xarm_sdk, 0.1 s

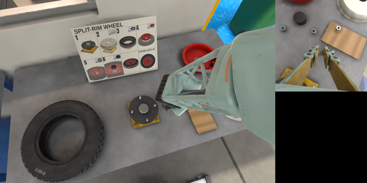R 562 -368 859, 2 -40 -91, -100 -8 1, 18. Base. Camera 450 -39 1575, 35 -23 -91, -52 -85 1
arm.set_servo_cartesian([561.6, -367.6, 859.2, 179.2, -23.8, -85.1])
arm.set_gripper_position(88)
base.move(0.0, 0.0, 0.0)

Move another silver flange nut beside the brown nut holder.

arm.set_servo_cartesian([575.1, -419.6, 859.9, 179.8, -25.0, -85.1])
arm.set_gripper_position(41)
base.move(0.0, -0.1, 0.0)
